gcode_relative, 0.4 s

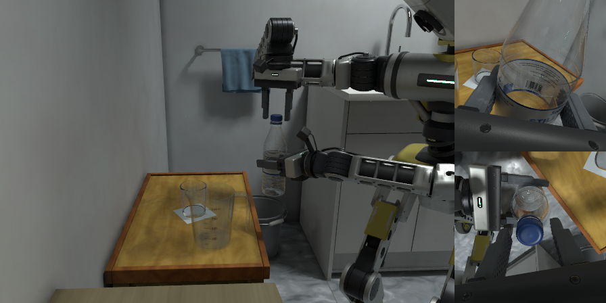R 351 -320 327, -1 0 -100, 30 -95 0, 47. L 351 -337 197, -4 -98 -17, -100 4 0, 61. Camera 1140 230 539, -70 -64 -31, -68 74 0

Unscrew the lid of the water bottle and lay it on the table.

T1 G91 G1 X0.0 Y0.0 Z0.0 A0.0 B0.0 C-0.2 S20.4
T2 G91 G1 X0.0 Y0.0 Z0.0 A0.0 B0.0 C0.0 S55.0
